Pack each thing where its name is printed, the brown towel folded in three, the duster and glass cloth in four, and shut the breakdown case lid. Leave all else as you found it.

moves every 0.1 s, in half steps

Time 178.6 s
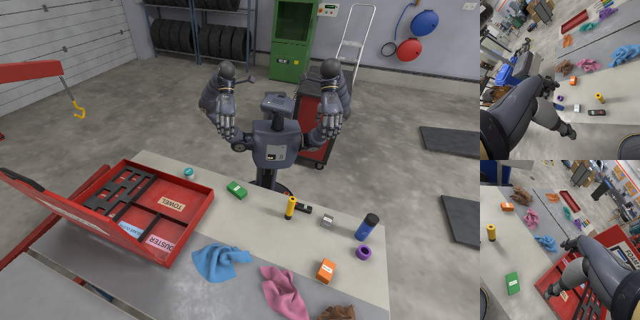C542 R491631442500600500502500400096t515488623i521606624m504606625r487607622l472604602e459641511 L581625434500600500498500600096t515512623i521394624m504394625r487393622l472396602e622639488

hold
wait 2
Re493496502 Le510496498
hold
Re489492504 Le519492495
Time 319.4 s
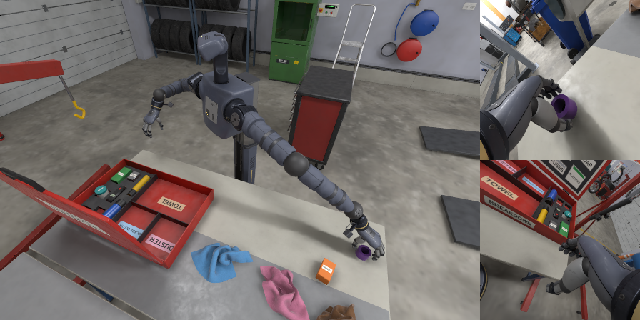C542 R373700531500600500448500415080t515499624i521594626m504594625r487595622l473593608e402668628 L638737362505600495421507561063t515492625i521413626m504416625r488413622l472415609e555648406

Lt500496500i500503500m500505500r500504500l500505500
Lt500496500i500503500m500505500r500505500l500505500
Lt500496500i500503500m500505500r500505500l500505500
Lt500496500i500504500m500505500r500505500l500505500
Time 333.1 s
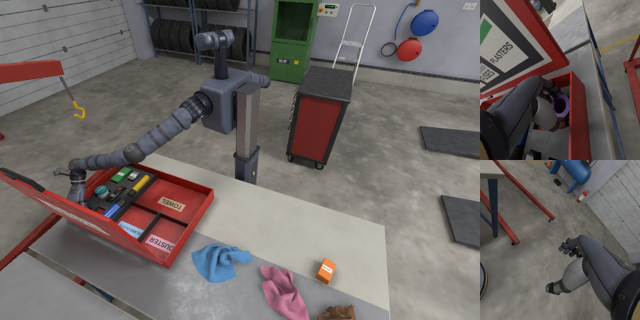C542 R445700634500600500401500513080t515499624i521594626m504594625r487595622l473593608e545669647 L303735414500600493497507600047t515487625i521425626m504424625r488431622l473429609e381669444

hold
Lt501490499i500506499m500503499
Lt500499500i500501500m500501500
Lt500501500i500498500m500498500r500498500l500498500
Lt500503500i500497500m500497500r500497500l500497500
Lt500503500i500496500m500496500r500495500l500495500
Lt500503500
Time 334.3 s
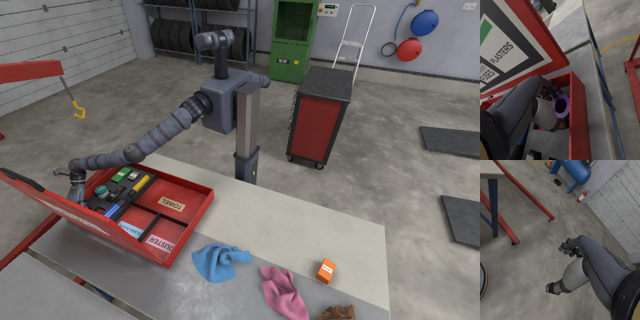C542 R445700634500600500401500513080t515499624i521594626m504594625r487595622l473593608e545669647 L303735414500600493497507600054t515488625i521419626m504420625r488419622l473417609e381669444

L500496500
L500492500
L500484500
L502478501
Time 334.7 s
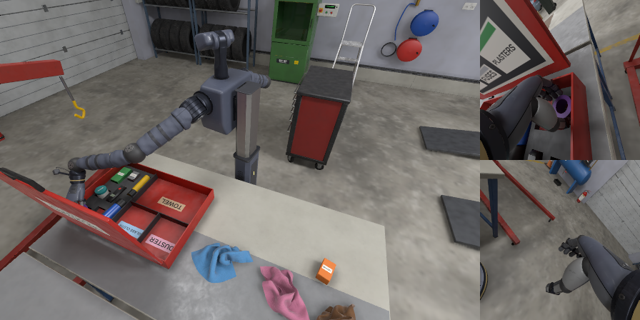C542 R445700634500600500401500513080t515499624i521594626m504594625r487595622l473593608e545669647 L303733414500600493497507600053t515488625i521419626m504420625r488419622l473416609e381668443

L503464503
L507450503m500499501r500499500
L517440504500504500500e519464454
L530436501500506500500t500501500i500498500m500498500r500498500l500498500
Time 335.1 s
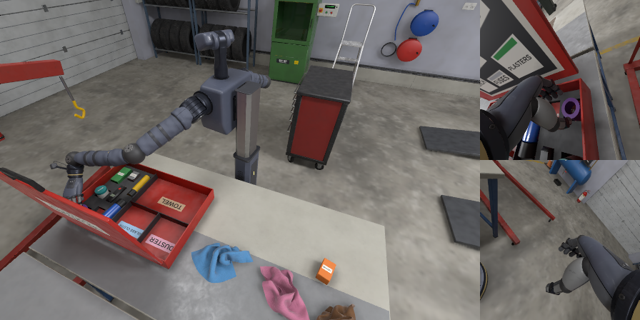C542 R444700634500600500401500513080t515499624i521594626m504594625r487595622l473593608e545669647 L304725414500600493498507600053t515488625i521419626m504419625r488419622l473416609e384663437

L550444499501512498500
L567456500504520498500t500503500i500497500m500497500r500497500l500497500
L582470500504528498500t500503500m500497500
L592480500504532498500t500504500i500496500m500496500r500496500l500497500
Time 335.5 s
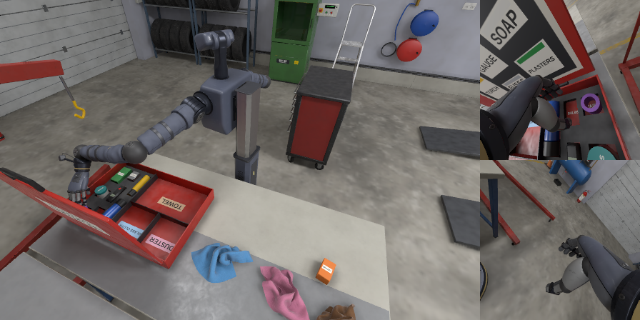C542 R444700634500600500401500513080t515499624i521594626m504594625r487595622l473593608e545669647 L318714414499600494513506599059t515490625i521416626m504416625r488416622l472413609e396644420

L600486501503534497500t500503500e551334475
L602488500504534495500t500504500i500496500m500496500r500496500l500498499
L602488498505532497500r500497500l500498499
L601488496505532497500t500505500i500496500m500496500r500496500l500496499
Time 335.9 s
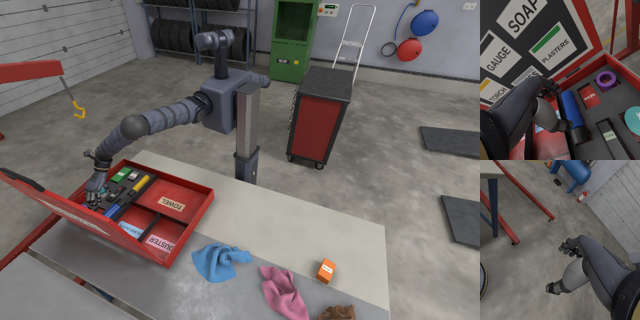C542 R445700634500600500401500513080t515499624i521594626m504594625r487595622l473593608e545669647 L339711414499600496537505593067t515494625i521412626m504412625r488411622l473412610e407612418

L602488495505532497500
L599488495504532498500t500504500i500496500m500496500r500496500l499494498
R500500500 L589488498504528498500
L575490499504524498500t500502500l500497499
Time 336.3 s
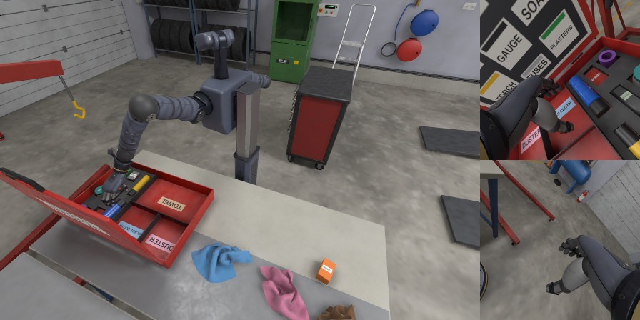C542 R445700634500600500401500513080t515499624i521594626m504594625r487595622l473593608e545669647 L360708414499600499558502581076t515499625i521408626m504407625r487407622l472407608e420595420

L552494499501518498500
L530498501501510498500
L513500500501504498500
L503500500
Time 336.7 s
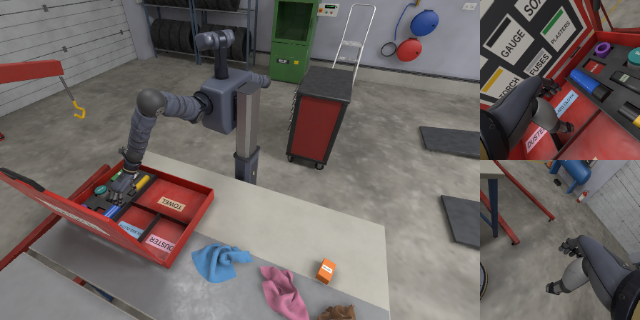C542 R445700634500600500401500513080t515499624i521594626m504594625r487595622l473593608e545669647 L368707414500600500565500576078t515500625i521407626m504407625r487406622l472406607e426592421

hold
hold
L501500498
B500500503
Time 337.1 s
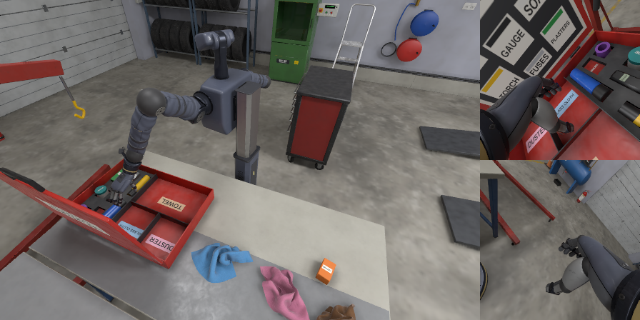C542 R445700634500600500401500513080t515499624i521594626m504594625r487595622l473593608e545669647 L369707414500600500565500576078t515500625i521407626m504407625r487406622l472406607e426592421

B500500510
B500500520
B500500528
R498500499 L501500498 B500500535
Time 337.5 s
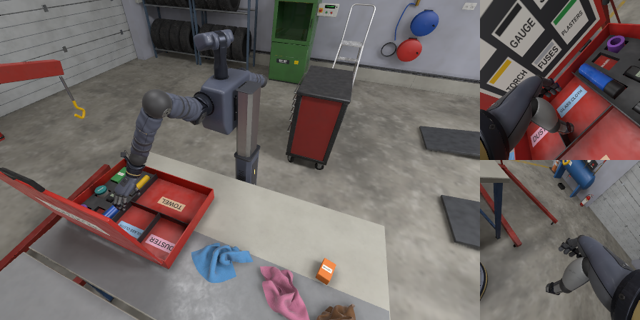C542 R438700631500600500400500507080t515499624i521594626m504594625r487595622l473593608e539669649 L376707406500600500560500580078t515500625i521407626m504407625r487406622l472406607e432592418

B500500542
R498500499 L501500498 B500500549
B500500555
B500500560
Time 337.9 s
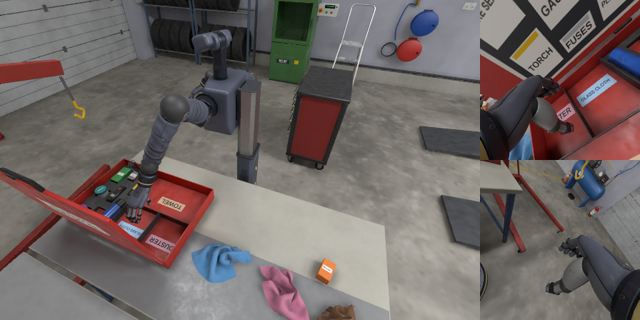C542 R422700622500600500400500491080t515499624i521594626m504594625r487595622l473593608e521668656 L396707390500600500547500588078t515500625i521407626m504407625r487406622l472406607e448592411

L501500498 B500500566
B500500571
B500500574
B500500577
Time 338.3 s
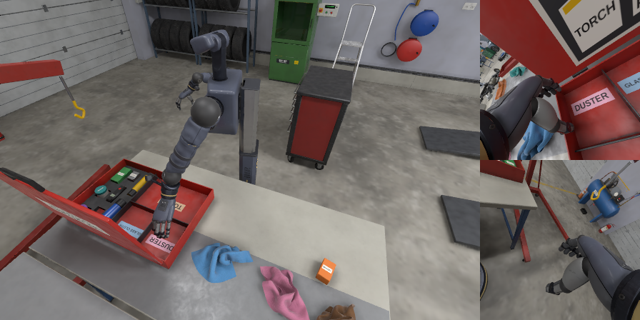C542 R403700605500600500405500470080t515499624i521594626m504594625r487595622l473593608e493668660 L428707374500600500527500596078t515500625i521407626m504407625r487406622l472406607e474592405

B500500580
B500500582
B500500583
B500500583
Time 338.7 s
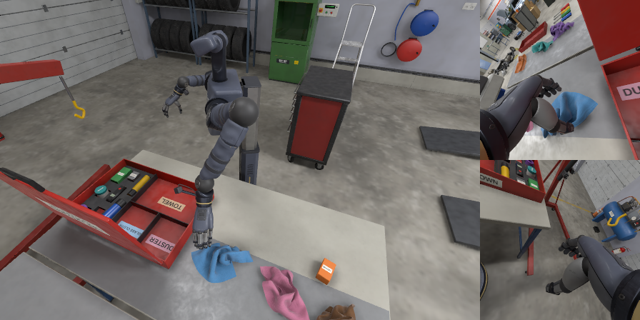C542 R388700585500600500413500450080t515499624i521594626m504594625r487595622l473593608e460668657 L463707364500600500505500600078t515500625i521407626m504407625r487406622l472406607e504592406

B500500582
B500500581
B500500579
B500500576
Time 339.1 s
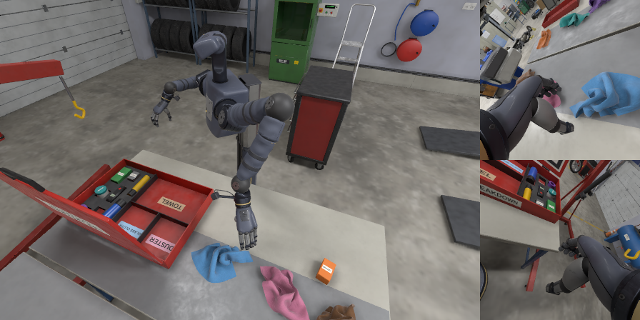C542 R376700556500600500430500428080t515499624i521594626m504594625r487595622l473593608e429668646 L508707364500600500478500598078t515500625i521407626m504407625r487406622l472406607e533592413

B500500572
B500500568
B500500563
B500500557
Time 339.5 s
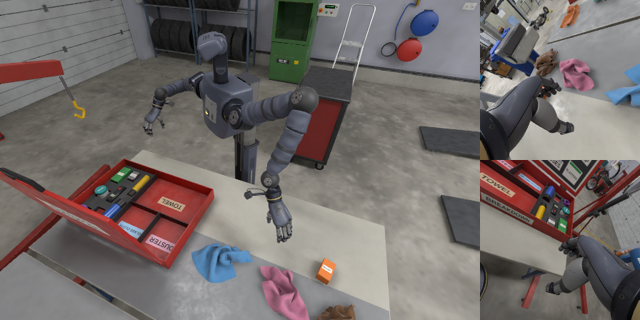C542 R373700533500600500446500416080t515499624i521594626m504594625r487595622l473593608e405668632 L541707371500600500459500591078t515500625i521407626m504407625r487406622l472406607e556592425

B500500550
B500500544
B500500537
L498500499 B500500530
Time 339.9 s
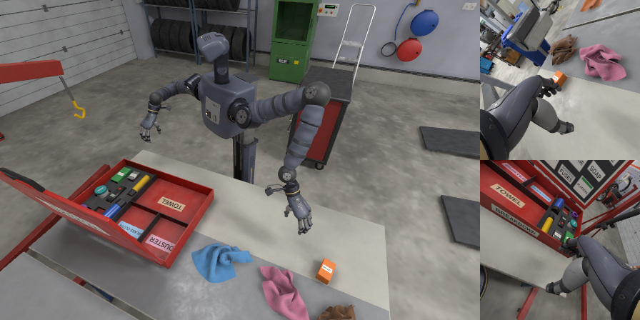C542 R373700519500600500456500410080t515499624i521594626m504594625r487595622l473593608e392668619 L558707378500600500449500586078t515500625i521407626m504407625r487406622l472406607e569592436

B500500522
L497500500 B500500515
R500500503
hold
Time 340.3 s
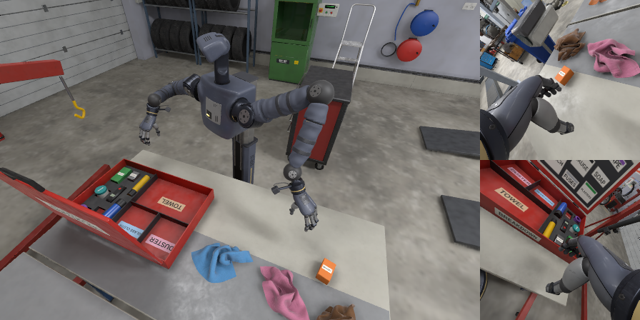C542 R373700514500600500461500408080t515499624i521594626m504594625r487595622l473593608e388668615 L565707382500600500444500583078t515500625i521407626m504407625r487406622l472406607e574592440

hold
hold
hold
L505502491500498500500
L509504482500494500500
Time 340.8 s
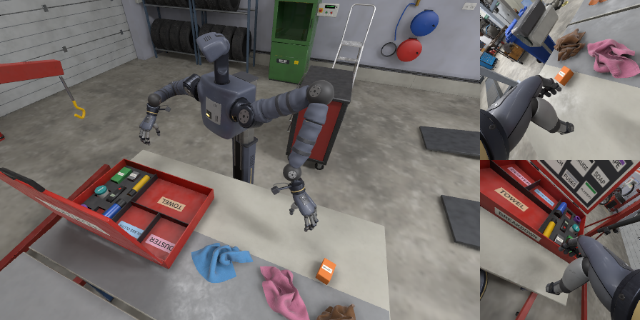C542 R373700514500600500461500408080t515499624i521594626m504594625r487595622l473593608e388669615 L565707381500600500444500583078t515500625i521407626m504407625r487406622l472406607e573592439

L520508465500490500500
L530512450500486500500
L540516435500482500500
L545516426500478500500
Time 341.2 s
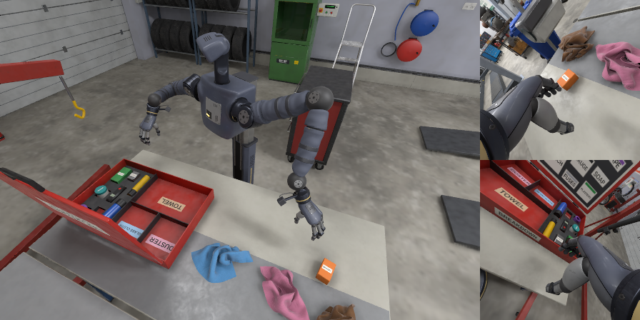C542 R373700514500600500461500408080t515499624i521594626m504594625r487595622l473593608e388669615 L571710371500600500436500577078t515500625i521407626m504407625r487406622l472406607e572596432

L546516421500476500500
L546518421498476499500
L544520423498478499500
L542522429500482500500
